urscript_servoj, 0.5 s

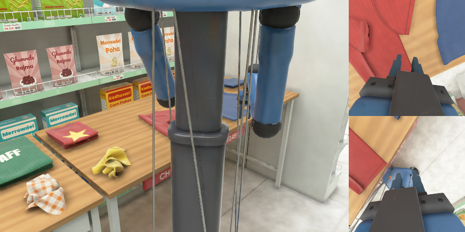R joints -6 -7 124 6 -106 -4, 406 -161 910, 16 11 -98, 21 -97 -8, 30. L joints -20 18 92 -6 -102 32, 549 68 910, 17 5 -98, 24 -97 -1, 30. Torso joints 721. Base. Camera -890 -82 1454, 90 18 -40, 19 -98 -1
servoj([-0.1003, -0.1284, 2.1590, 0.0995, -1.8554, -0.0727]) # right
rq_move(174) # right
servoj([-0.3524, 0.3171, 1.6142, -0.1077, -1.7828, 0.5634]) # left
rq_move(174) # left
set_torso([0.721])
set_base([0.000, 0.000, 0.0000])

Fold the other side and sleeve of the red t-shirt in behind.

servoj([-0.2669, -0.0658, 2.1037, 0.0759, -1.8779, -0.2058]) # right
servoj([-0.2904, 0.5387, 1.2711, -0.1446, -1.6755, 0.7757]) # left
